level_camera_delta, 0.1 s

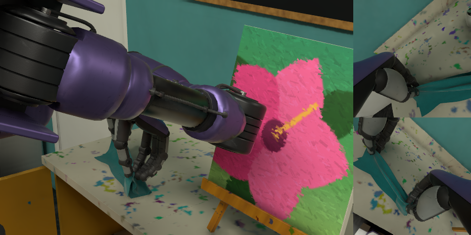R -145 750 1541, -18 97 -14, 78 23 58, 0, tips 27 73 215, 37 97 218, 7 95 218, -22 93 213, -48 97 191. L -205 751 1811, -12 99 -9, -80 -15 -58, 0, tips 26 -68 218, 37 -91 221, 7 -87 219, -22 -88 213, -48 -91 191. Camera 824, -1 36 93, 100 2 0

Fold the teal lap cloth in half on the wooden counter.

R512515508502500499500t501506499i500495498m500499500l500501500 L512513508499500502500t502484495i499511497m500503498
